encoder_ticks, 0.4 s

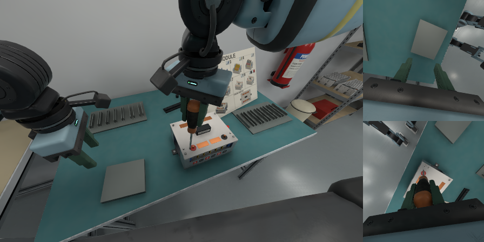R joints 150 27 -99 111 -58 85 116, 387 -71 264, -1 1 -100, 57 82 1, 29. L joints 123 50 -79 128 105 -100 2, 371 195 193, -1 0 -100, -98 -21 1, 52. Torso joints 420. Base. Head -9 47. Camera 185 -12 478, 67 -10 -73, -15 -99 0
3754,2350,925,3316,1388,3020,3370,29,3449,2614,1145,3509,3243,911,2076,52,420,0,0,2048,1949,2583

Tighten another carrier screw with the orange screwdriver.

3695,2434,989,3337,1343,3103,2833,0,3449,2614,1146,3509,3244,910,2076,52,420,0,0,2048,1949,2583
